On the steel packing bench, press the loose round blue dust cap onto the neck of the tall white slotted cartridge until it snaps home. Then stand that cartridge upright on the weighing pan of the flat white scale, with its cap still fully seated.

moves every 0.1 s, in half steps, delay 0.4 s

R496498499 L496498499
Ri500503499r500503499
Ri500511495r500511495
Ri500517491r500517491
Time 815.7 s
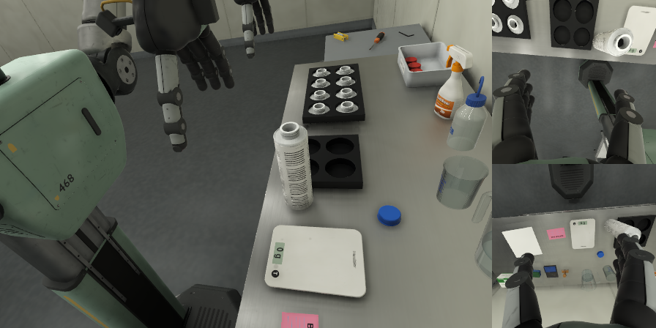C540 R473545340500600500523500597126t500425645i523574647m500574647r477574647e419478286 L494557435500600500476500403126t500576645i523426647m500426647r477426647e424482466

Ri500521487r500521487 L498498498
Ri500517489r500517489
R498500496i500512492r500512492
Ri500508494r500508494
hold
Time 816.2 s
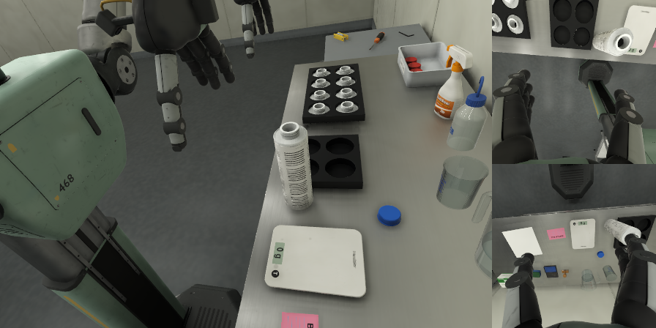C540 R473545340500600500523500597126t500425645i523586641m500574647r477586641e419478287 L494557435500600500476500403126t500576645i523426647m500426647r477426647e424482466

hold
R498500500500496498500t500501500
R502504502500492498500e497496508
R510514503498482496500m500498501e492492517
R521522505495472495500t500505502i500499501m500491503r500499501e489488526
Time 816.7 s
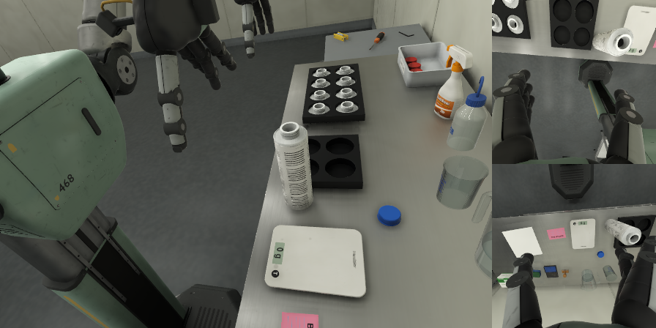C540 R473545340500600500523500597126t500424645i523602630m500574647r477602630e419478287 L494557435500600500477500403126t500576645i523426647m500426647r477426647e424482466

R529530508495460493500t500502500i500500499m500499500r500500499e496492529
R538540511493448491500t500503500m500498499
R544546515491440489500t500509503i500499501m500487503r500499501
R548550516491434489500t500500499i500502498m500502499r500502498 L498498496
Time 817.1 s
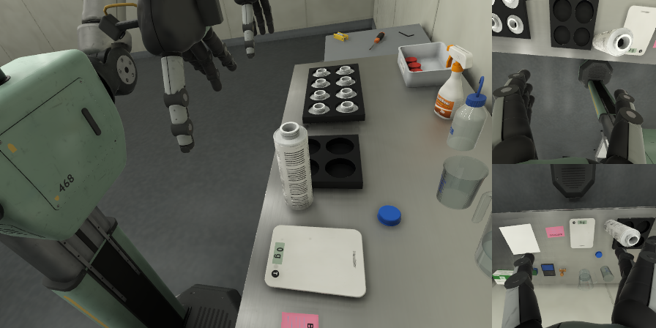C540 R474547341501600499516501599126t500425645i523603629m500573647r477603629e418477288 L494557435500600500476500403126t500576645i523426647m500426647r477426647e424482466

R550554516493432489500t500502499m500501499
R548554514492432487500t500501498m500503497
R550556514490432487500t500502499m500496499e523514519
R550554516490432487500t500504499m500497499e523514521
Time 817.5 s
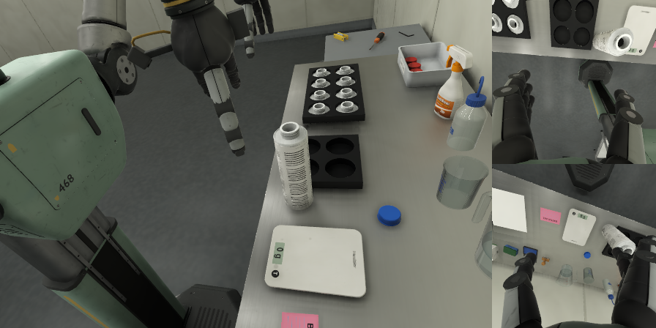C540 R483556344508600495479507597120t500429646i523599632m500567648r477599632e420477294 L494557435500600500477500403126t500576645i523426647m500426647r477426647e424482466

R548554516492432487500t500504500m500496500e528518515
R550558516493432489500t500504500m500496500e532522512
R550558514491434489500t500506500m500496500
R550558514490432487500t500503500m500496500
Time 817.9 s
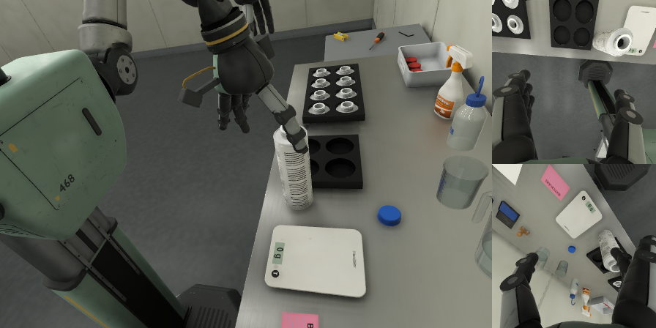C540 R494567347518598495438515577117t500432645i523599632m500567647r477599632e425480299 L494557435500600500477500403126t500576645i523426647m500426647r477426647e424482466

R552558514490432485500t500505500m500496500
R552558516486434486500t500502500m500496500e545544508
R550560516480436484500m500496500e555558507
R551562518476438483500t500502500m500496500e556564509
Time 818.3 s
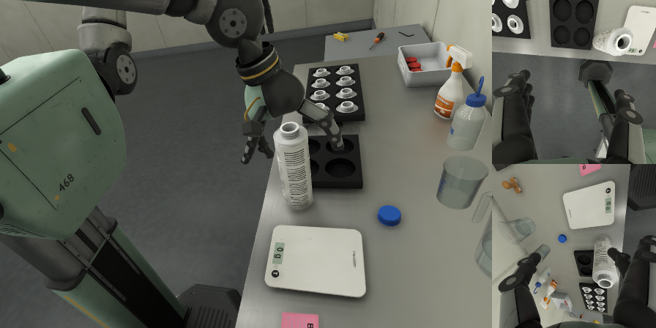C540 R505579351527596500410525536108t500436645i523599632m500561647r477599632e432484303 L494557435500600500477500403126t500576645i523426647m500426647r477426647e424482466

R550562516473440481500t500503500m500496500e552566510
R548562516473438479500m500496500e549570508
R548562516473438479500t500503500m500496500e545572505
R550562516473440479500t500503500e543578505
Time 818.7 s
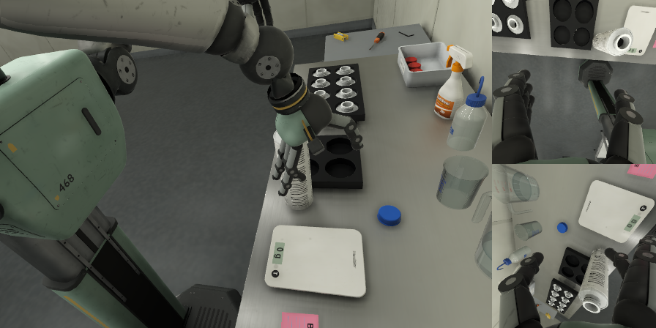C540 R519595356536593506409536478098t500441645i523599632m500556647r477599632e441494305 L494557435500600500477500403126t500576645i523426647m500426647r477426647e424482466

R550564516473440479500t500504500m500497500e541582503
R550564516471440481500e534584498
R550566516471438481500t500504500m500498500e532588500
R550566516473440479500m500498500e524586497
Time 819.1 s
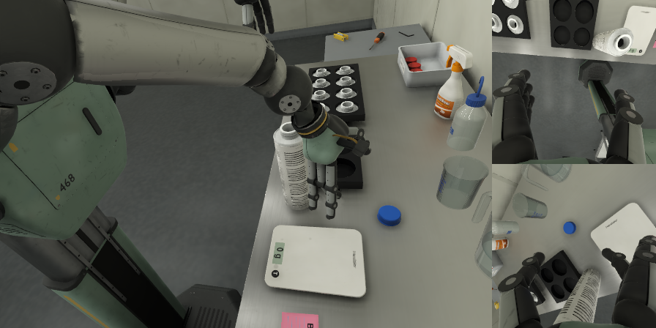C540 R531609360546589507436538433091t500443645i523599632m500552647r477599632e452508306 L494557435500600500477500403126t500576645i523426647m500426647r477426647e424482466

R548564514475440479500t500503500m500498500e522588501
R546562512475442481500t500503500m500498500e516588502
R539552509480452484500m500498500e511580505
R531544508484462488500t500508500i500502498m500487499r500502498e505570505
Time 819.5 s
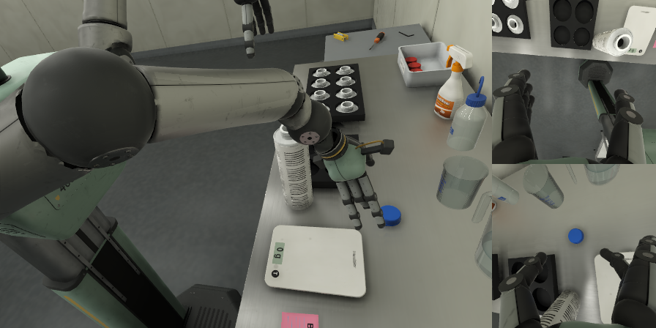C540 R543623364553584512480526406085t500447645i523599632m500549647r477599632e459526307 L494557435500600500477500403126t500576645i523426647m500426647r477426647e424481466

R523530505489472489500t500500499i500503497m500499500r500503497e503554508
R512516502491482493500t500502500m500497500e501536508
R504508501496490497500t500499500m500506500r500503498
R500500500
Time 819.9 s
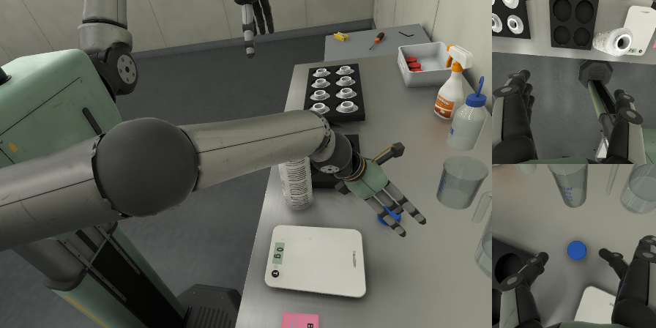C540 R553636367557580519520510402081t500449645i523599632m500548647r477599632e463544307 L494557435500600500477500403126t500576645i523426647m500426647r477426647e424482466

Rr500504496
hold
Rr500502498
hold
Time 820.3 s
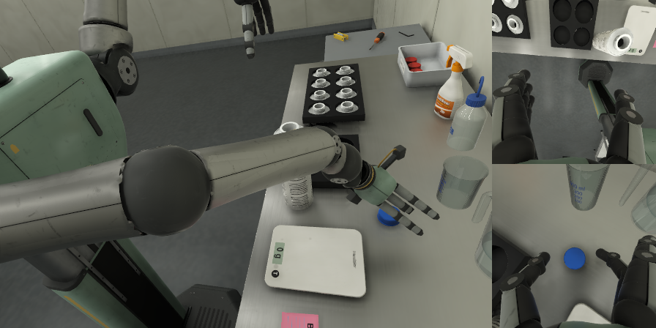C540 R558642369558578524539500408074t500452645i523598633m500543647r477599633e463551308 L494557435500600500476500403126t500576645i523426647m500426647r477426647e424482466

R496498497
hold
R496496497
R496496497
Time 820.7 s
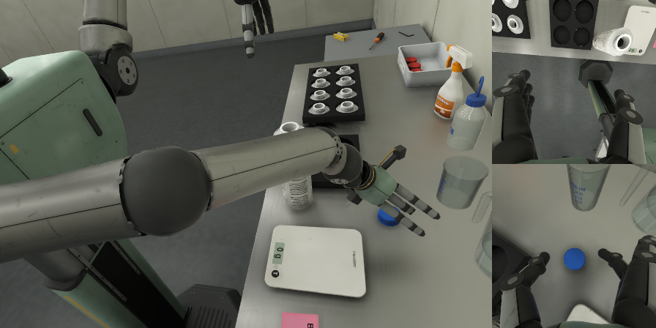C540 R558642369558578524539500408077t500451645i523598633m500546646r477602629e463551308 L494557435500600500476500403126t500576645i523426647m500426647r477426647e424482466

hold
hold
R496504499i500504496m500499500
R496514500t500501500e499522506
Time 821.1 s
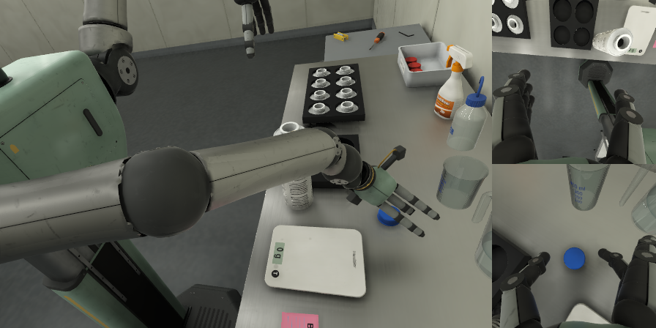C540 R557642369558578524539500408077t500452645i523598633m500546646r477603629e463551308 L494557435500600500477500403126t500576645i523426647m500426647r477426647e424482466

R498528500t500503500i500504497m500495500r500499501e499536510
R500538500t500501500i500504496m500498500r500500501
R498542502t500502500m500496500
R498540502t500507500i500499500m500490500r500496503
R496536500t500502500i500502499m500499500r500499500
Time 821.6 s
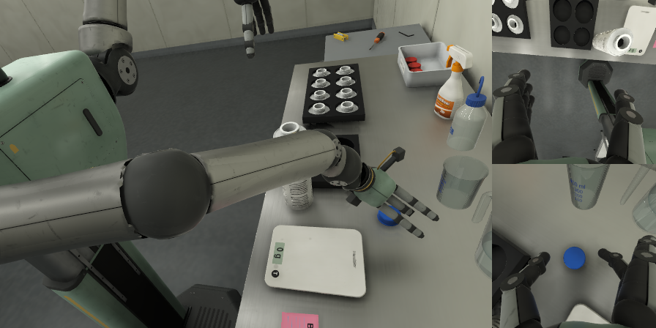C540 R557643369558578524539500408077t500452645i523598633m500546646r477603629e463553308 L494557435500600500477500403126t500576645i523426647m500426647r477426647e424482466

R496532499t500504500i500501500m500493500r500501499e493542511
R496524499t500516498i500498502m500476495r500502498e493538507
R498516496t500503500i500500499m500496500r500505496e493522509
R498506498t500503500m500499501
